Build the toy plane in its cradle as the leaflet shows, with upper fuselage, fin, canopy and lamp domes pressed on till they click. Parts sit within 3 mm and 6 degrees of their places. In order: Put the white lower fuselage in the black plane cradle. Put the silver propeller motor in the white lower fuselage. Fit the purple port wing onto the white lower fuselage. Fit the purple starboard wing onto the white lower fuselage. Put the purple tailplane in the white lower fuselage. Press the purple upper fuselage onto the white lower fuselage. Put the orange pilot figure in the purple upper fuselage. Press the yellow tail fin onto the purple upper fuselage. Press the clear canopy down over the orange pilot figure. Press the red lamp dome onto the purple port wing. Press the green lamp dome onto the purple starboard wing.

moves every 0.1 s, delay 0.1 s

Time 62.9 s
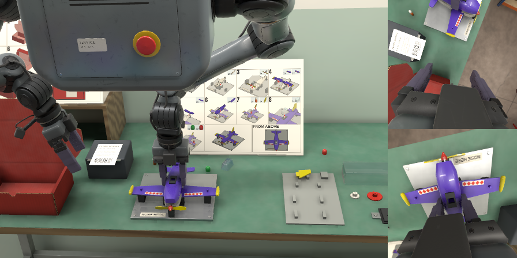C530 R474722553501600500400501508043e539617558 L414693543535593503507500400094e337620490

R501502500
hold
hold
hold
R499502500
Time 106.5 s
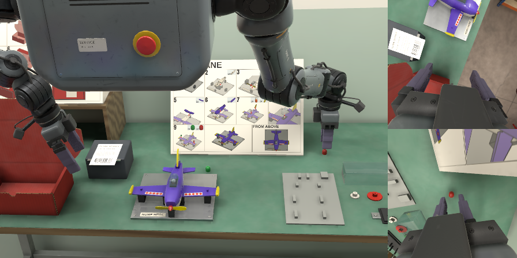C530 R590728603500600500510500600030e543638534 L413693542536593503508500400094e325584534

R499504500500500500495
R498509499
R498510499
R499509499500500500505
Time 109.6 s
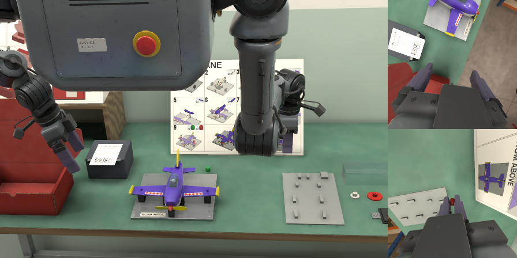C530 R554718581500600500510500600013e526652501 L413693542536593503507500400094e325584534

R458496476
R458497475
R457498475
R457498475
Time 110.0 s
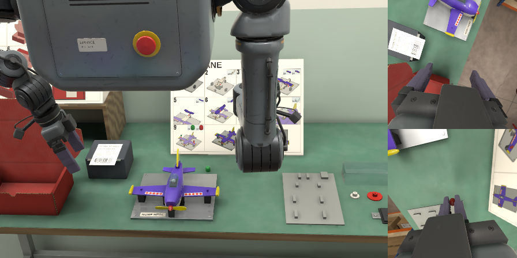C530 R535716570500600500510500600013e525652485 L413693542536593503507500400094e325584534

R458498476e509497480
R458499476e510497485
R457501476e510497487
R458503475e509497490
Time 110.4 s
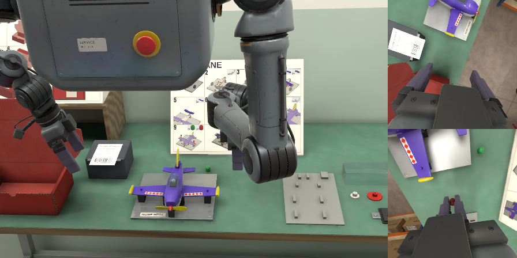C530 R516715558500600500510500600013e529651476 L413693543536593503507500400094e325584534

R459505476
R463509479
R470512483
R483511491
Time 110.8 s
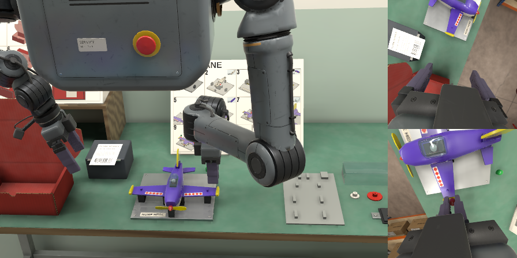C530 R499719548500600500510500600013e532650472 L413693542536593503507500400094e325584534

R495509498
R500506501
R500504500
hold
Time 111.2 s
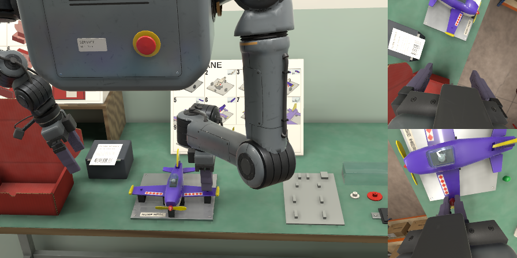C530 R497722546500600500510500600013e526649470 L413693542536593503507500400094e325584534

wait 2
R500500501
hold
R500501501
R500502501
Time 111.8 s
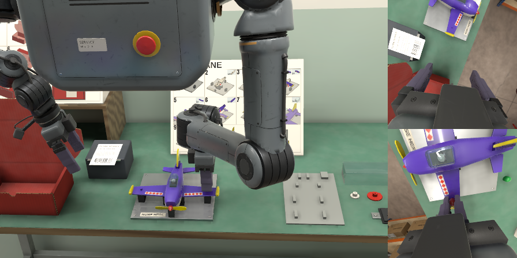C530 R497722547500600500510500600013e526649469 L413693542536593503507500400094e325584534

R500502500
R500502500
R500502500
R500502500
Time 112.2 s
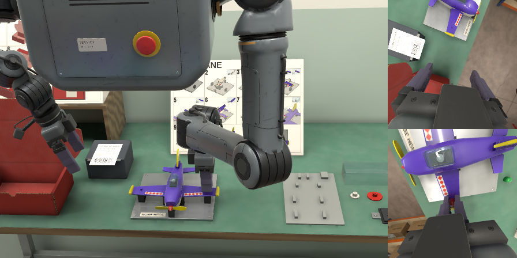C530 R496723547500600500510500600013e525649469 L413693542536593503508500400094e325584534

hold
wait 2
R500501500
R500503499
R500503499
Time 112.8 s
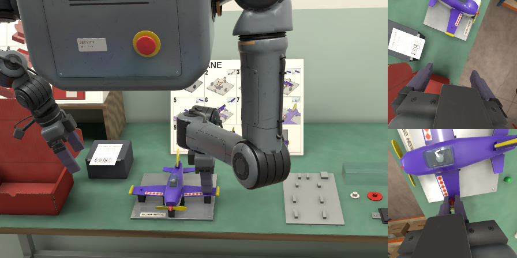C530 R497724547500600500510500600013e524649469 L413693542536593503507500400094e325584534

R500503500
R500503501
hold
R500502500
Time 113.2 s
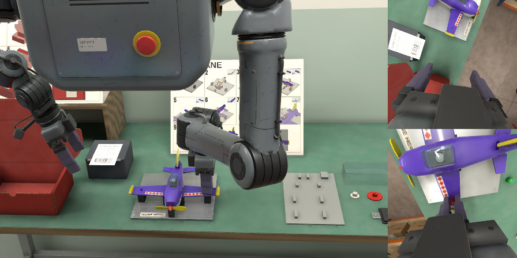C530 R496725547500600500510500600013e523649469 L413693542536593503507500400094e325584534

hold
hold
R500501500
R500500500500500500515
R500500500500500500513
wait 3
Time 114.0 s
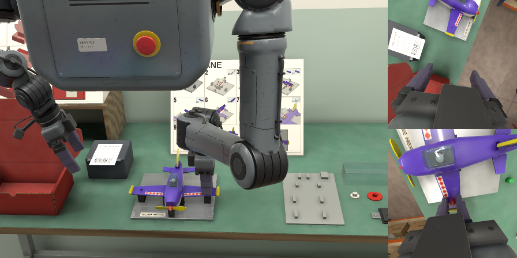C530 R496725547500600500510500600028e523649469 L413693542536593503507500400094e325584534

hold
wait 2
R500489500
R500480500
R501486500
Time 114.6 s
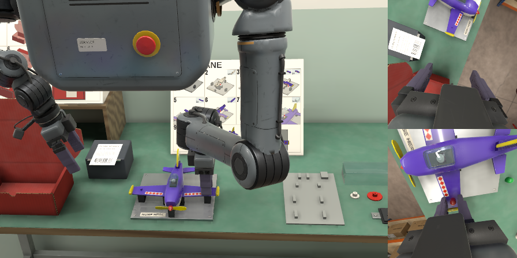C530 R496723547500600500510500600026e525649469 L413693542536593503508500400094e325584534

R500496500e514499499
Re512498494
hold
Re505497494
